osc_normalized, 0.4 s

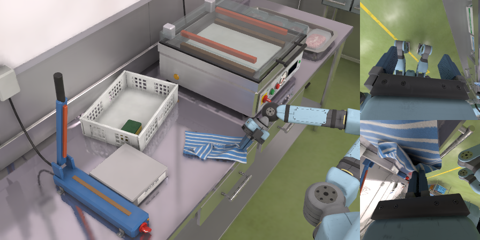R 178 -700 900, 65 28 -71, -75 35 -55, 3. L 575 -14 1031, 0 0 -100, 0 -100 0, 94. Camera 609 420 2071, -11 -74 -66, -99 15 1

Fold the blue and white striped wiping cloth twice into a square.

[-0.057, -0.045, -0.101, -0.023, -0.012, 0.015, 1.00, 0.000, 0.000, 0.000, 0.000, 0.000, 0.000, -1.00]
